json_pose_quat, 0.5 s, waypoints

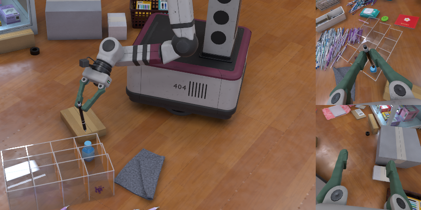R 372 -264 284, 69 38 -61, 34 -92 -19, 100. L 256 501 235, 22 78 -59, 97 -26 2, 9. Camera -262 1735 1275, 17 -77 -61, -97 -25 5
{"right": {"position": [0.372, -0.264, 0.284], "rotation": [0.161, -0.889, -0.117, -0.412], "gripper": 0.100}, "left": {"position": [0.256, 0.501, 0.235], "rotation": [0.270, -0.704, -0.547, -0.364], "gripper": 0.009}}

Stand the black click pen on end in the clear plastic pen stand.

{"left": {"position": [0.244, 0.541, 0.235], "rotation": [0.330, -0.716, -0.454, -0.415], "gripper": 0.000}}
